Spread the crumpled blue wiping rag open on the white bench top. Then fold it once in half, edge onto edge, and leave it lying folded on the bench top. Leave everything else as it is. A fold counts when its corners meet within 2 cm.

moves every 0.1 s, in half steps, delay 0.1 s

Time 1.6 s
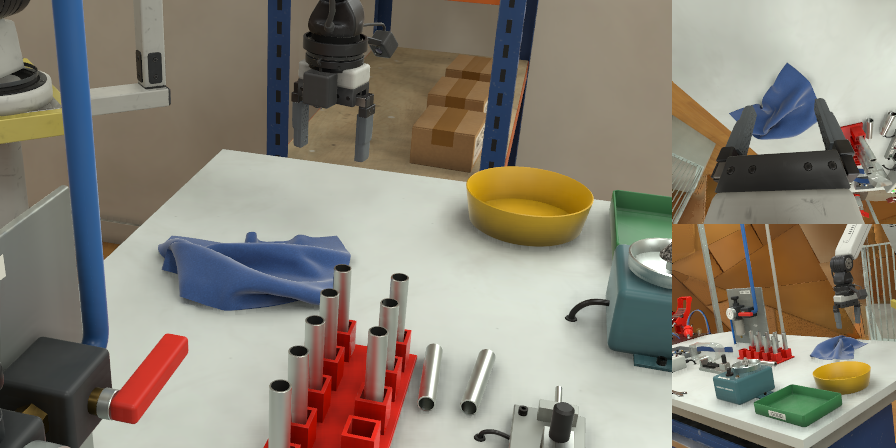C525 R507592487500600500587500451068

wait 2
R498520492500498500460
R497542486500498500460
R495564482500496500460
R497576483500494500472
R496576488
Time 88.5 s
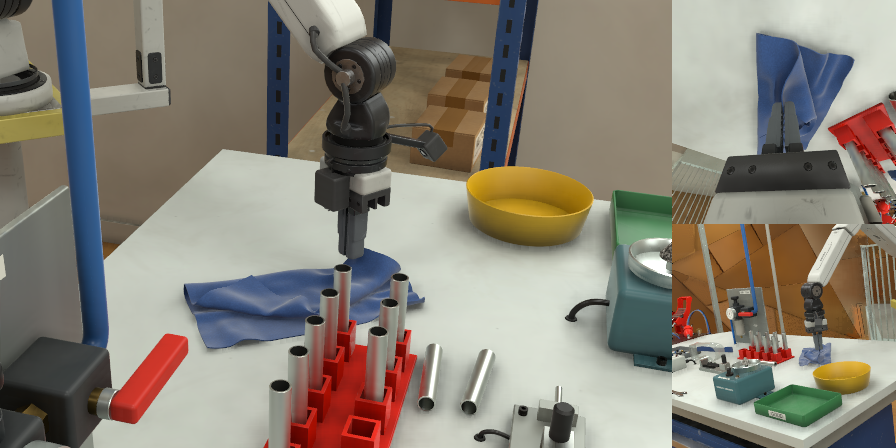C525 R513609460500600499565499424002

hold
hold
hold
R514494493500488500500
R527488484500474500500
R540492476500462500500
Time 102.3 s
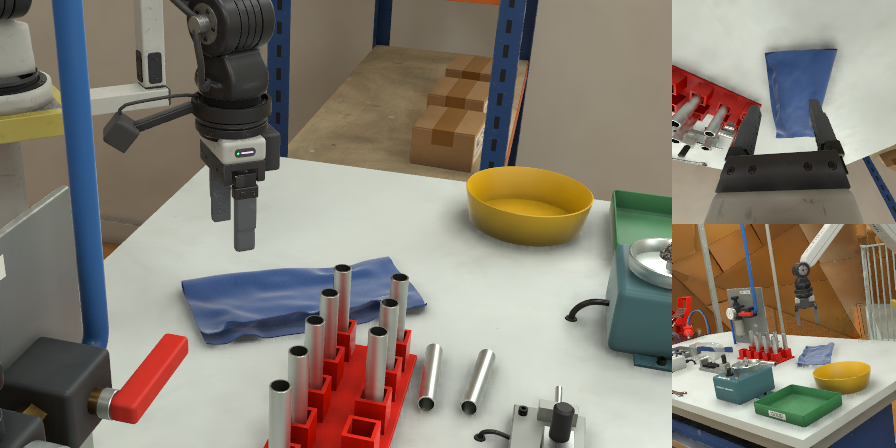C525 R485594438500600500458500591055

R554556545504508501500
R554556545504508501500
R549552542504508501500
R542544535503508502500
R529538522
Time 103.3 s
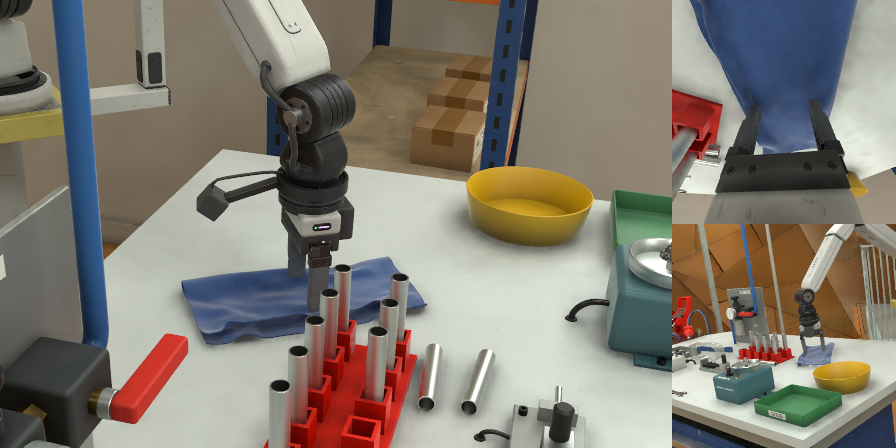C525 R501616449498600504466495594055

R504510486
R504510491
R503508495
hold
hold
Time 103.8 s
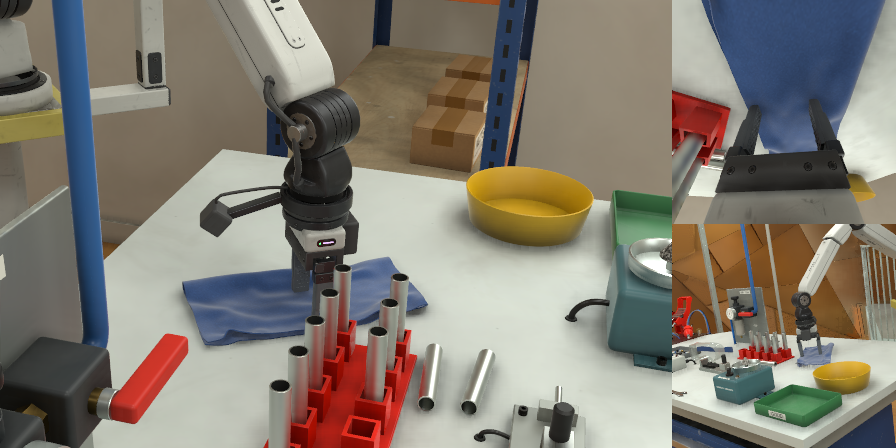C525 R502618446498600504466495594055

R499480502500500500513
R500456500
R503430499
R510420499500494500500
R523432498498460499500
R537454495497424498500
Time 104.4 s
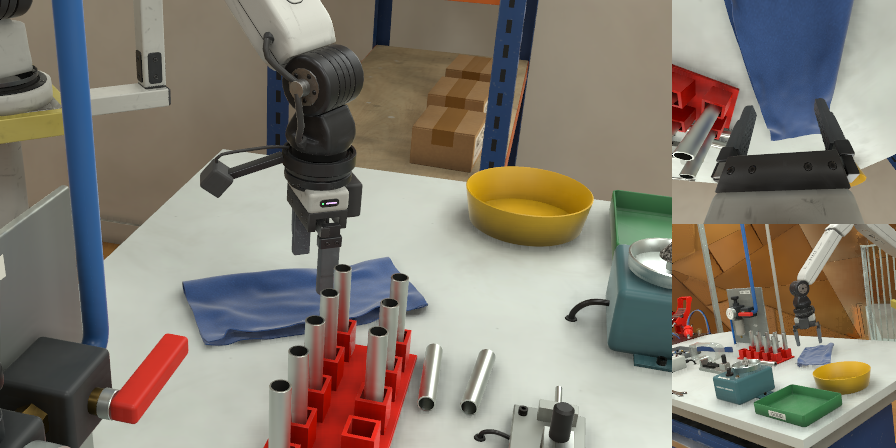C525 R503606446498600504465496594068

R544470495497406498500
R547478495497406498500
R538484497498424496500
R528490497498448496500
R514494500499474497500
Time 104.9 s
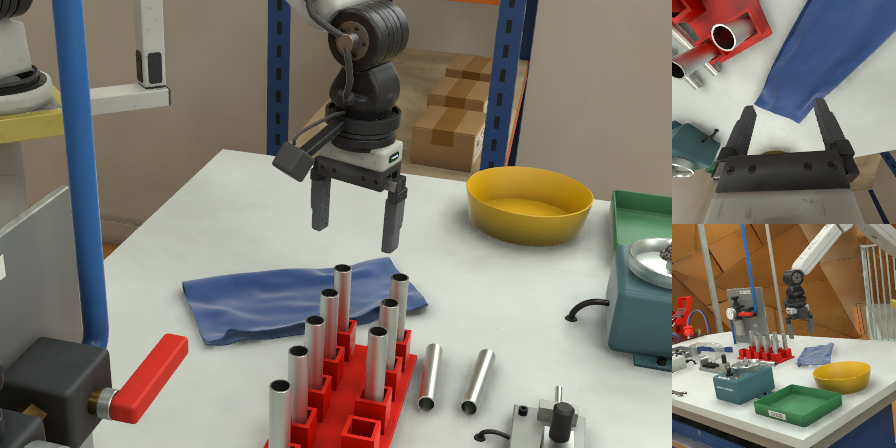C525 R513597445499600500412499547068

R504498501500490500500
R500500500
hold
hold
R516502498500482500500
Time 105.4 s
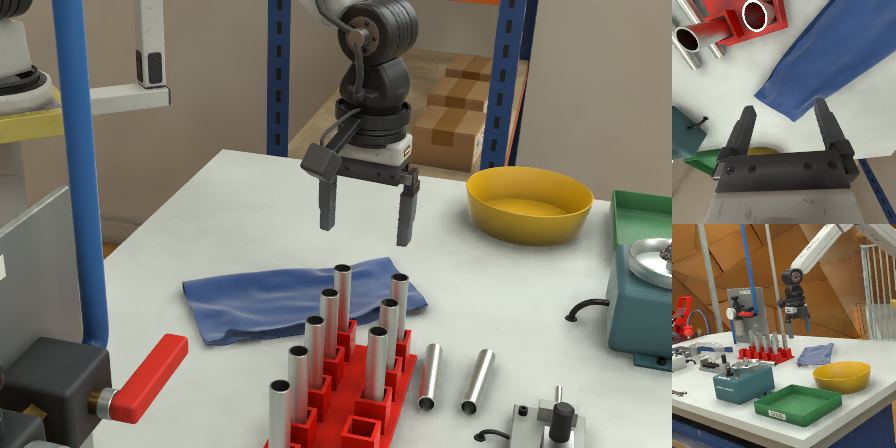C525 R515596445500600500407500536068

R531504497500458500500
R549506499500430500500
R560510497500412500500
R564520497500406500500
R561528495500410500500
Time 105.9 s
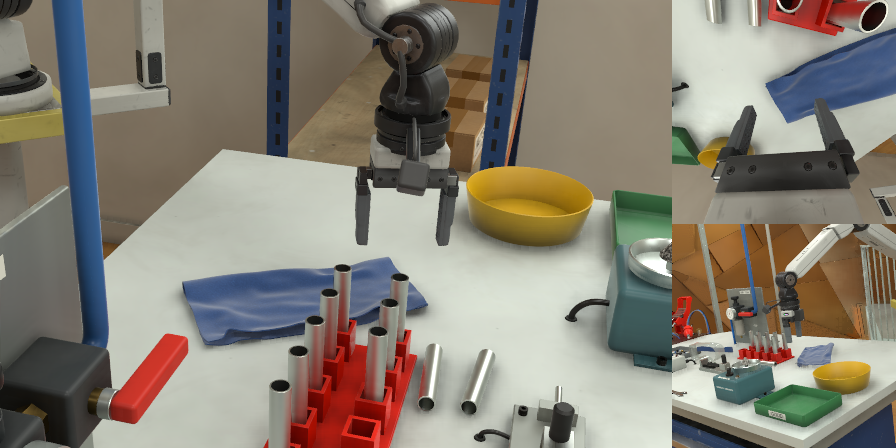C525 R526598444500600500401500484068

R547530495500428500500
R531526497500450500500
R516516498500474500500
R506506499501490498500
hold
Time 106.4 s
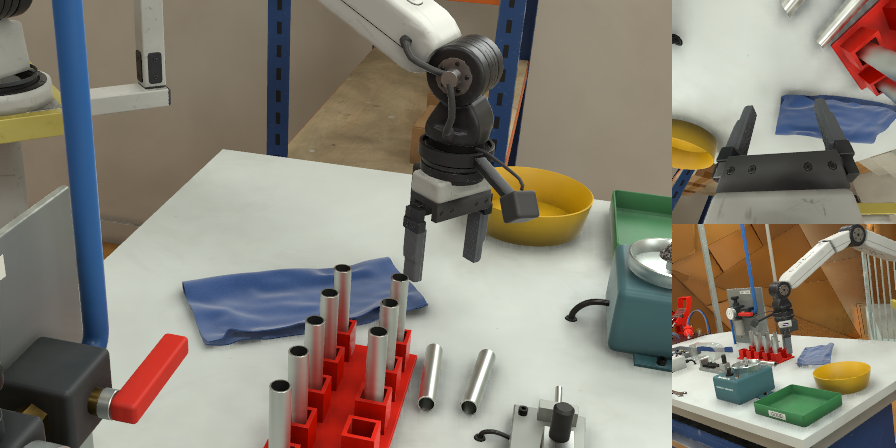C525 R535604443499600500420499441068

hold
hold
R499476502
R497452501
R493424500
R485412497499502502500
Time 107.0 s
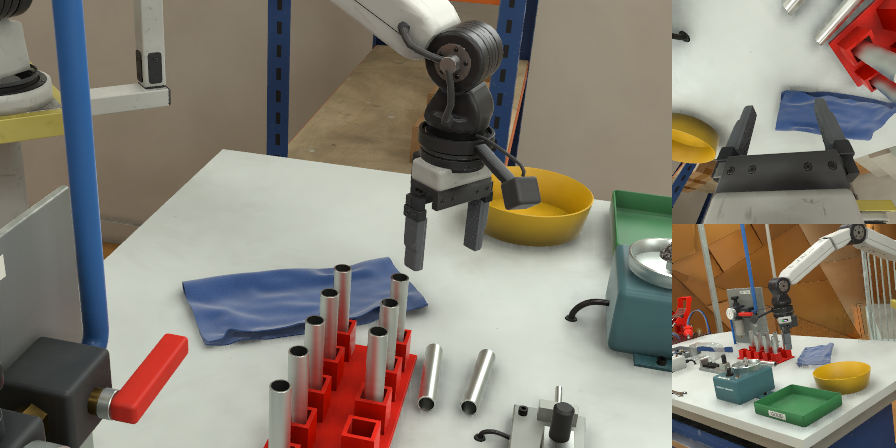C525 R535599443500600500420500440068

R467412488499508502500
R445424478500514500500
R426440470500520500500
R422454470500522500500
R436468474500518500500
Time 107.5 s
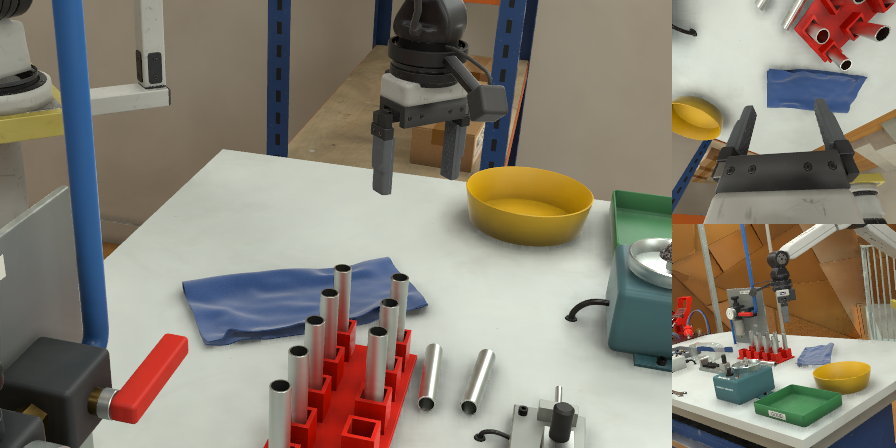C525 R524579440500600500415500448068

R453476481500512500500
R476488489500508500500
R491496496
hold
R500500500
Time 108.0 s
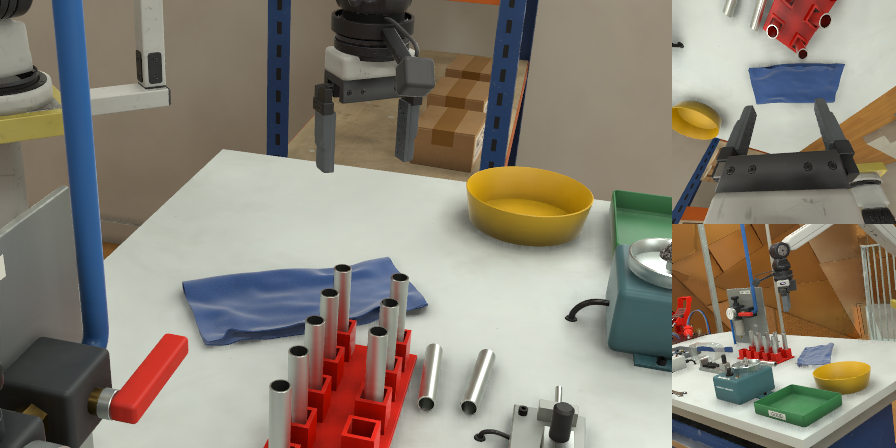C525 R514574435501600499410500457068

hold
hold
hold
hold
hold
